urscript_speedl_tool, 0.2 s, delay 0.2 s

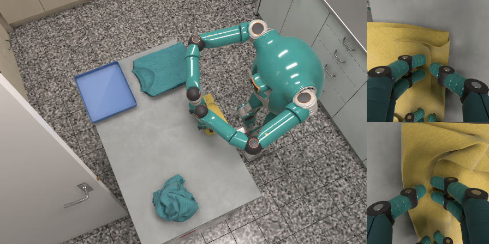R 73 1774 850, 15 99 7, 89 -17 42, 5, tips 0 -11 145, 12 11 147, -12 11 147. L 120 1773 752, 19 98 8, -89 21 -41, 4, tips 0 10 145, 12 -10 147, -12 -11 147. Base. Camera 1794, -1 92 40, 100 1 0

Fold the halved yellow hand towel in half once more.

speedl(in_tool([0.001, -0.019, -0.004, 0.00, 0.00, 0.00]), a=5) # right
rq_move(242) # right
set_thumb([0.000, 0.000, 0.000]) # right
set_index([0.000, 0.000, 0.000]) # right
set_middle([0.000, 0.000, 0.000]) # right
speedl(in_tool([0.001, 0.018, -0.003, -0.07, -0.03, 0.00]), a=5) # left
rq_move(241) # left
set_thumb([0.000, 0.000, 0.000]) # left
set_index([0.000, 0.000, 0.000]) # left
set_middle([0.000, 0.000, 0.000]) # left
set_base([0.000, 0.000, 0.00])
